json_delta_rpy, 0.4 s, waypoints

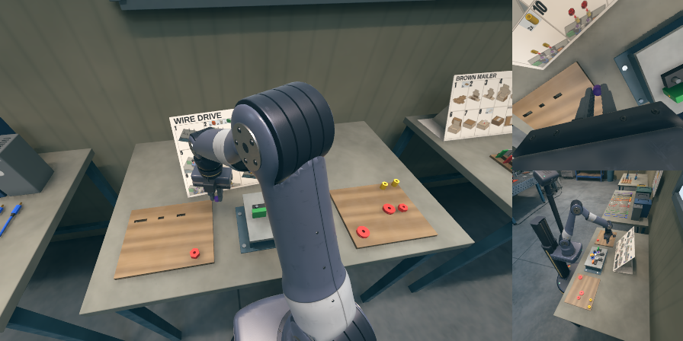R 472 194 102, 0 1 -100, -26 -96 -1, 16. Base. Head -10 46. Camera 20 141 677, 69 -12 -72, -17 -99 0

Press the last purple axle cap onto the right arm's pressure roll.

{"arm": {"position": {"x": -30.8, "y": -138.1, "z": 31.4}, "rotation": {"roll": -0.4, "pitch": 0.2, "yaw": 0.0}, "grip": 0.00}}
